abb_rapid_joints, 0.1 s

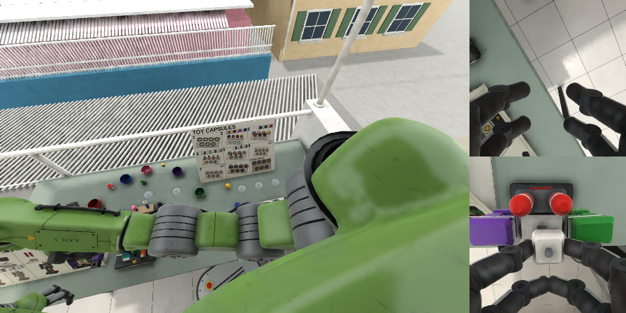R joints -57 31 51 26 125 143 -69, 382 266 272, -3 -3 -100, -34 -94 4, 21, tips 18 -18 146, 18 19 147, -18 5 141, -18 -5 141. L joints 47 -27 65 69 128 137 29, 325 467 142, 0 1 -100, -62 78 1, 32, tips 18 24 147, 18 -24 147, -18 -24 146, -18 24 147. Torso joints 830. Base. Camera 94 -35 846, 48 -32 -82, -55 -84 0
T_ROB_R: MoveAbsJ [-56.7,30.9,50.9,26.3,124.5,142.9,-69.2], vmax, fine, tool0;
T_ROB_R: g_MoveTo 21.0;
T_ROB_R: Set_thumb [18.4,-17.6,146.2];
T_ROB_R: Set_index [18.4,19.5,146.8];
T_ROB_R: Set_middle [-18.4,5.3,141.1];
T_ROB_R: Set_ring [-18.4,-4.6,141.2];
T_ROB_L: MoveAbsJ [47.5,-27.0,65.4,69.4,128.0,136.7,29.4], vmax, fine, tool0;
T_ROB_L: g_MoveTo 32.4;
T_ROB_L: Set_thumb [18.4,24.2,146.9];
T_ROB_L: Set_index [18.4,-24.3,146.9];
T_ROB_L: Set_middle [-18.4,-24.1,146.4];
T_ROB_L: Set_ring [-18.4,24.1,146.7];
Set_torso [830.2];
Set_base [0.0,0.0,0.0];

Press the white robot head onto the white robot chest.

T_ROB_R: MoveAbsJ [-56.5,31.3,47.7,28.7,126.6,140.2,-65.9], vmax, fine, tool0;
T_ROB_R: g_MoveTo 6.1;
T_ROB_R: Set_thumb [18.4,11.9,131.6];
T_ROB_R: Set_index [18.4,-21.5,123.9];
T_ROB_R: Set_middle [-18.4,-17.6,127.2];
T_ROB_R: Set_ring [-18.4,17.5,128.0];
T_ROB_L: MoveAbsJ [47.5,-27.2,65.5,69.4,128.0,136.8,29.2], vmax, fine, tool0;
T_ROB_L: g_MoveTo 31.8;
T_ROB_L: Set_thumb [18.4,23.4,146.1];
T_ROB_L: Set_index [18.4,-24.2,147.0];
T_ROB_L: Set_middle [-18.4,-24.2,146.3];
T_ROB_L: Set_ring [-18.4,23.4,146.9];
Set_base [0.1,0.1,0.0];
